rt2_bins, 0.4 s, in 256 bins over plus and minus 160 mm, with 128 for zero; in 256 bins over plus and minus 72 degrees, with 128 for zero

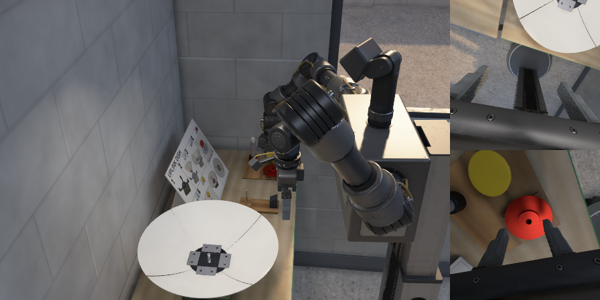R 322 -668 66, 0 0 -100, -93 38 0, 56. L 300 124 470, 0 0 -100, 0 -100 0, 110. Base. Camera 361 1243 1351, 7 -84 -54, -100 -6 -3

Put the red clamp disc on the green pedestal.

0 125 129 124 128 128 128 126 128 128 128 128 128 128 0 128 128 128
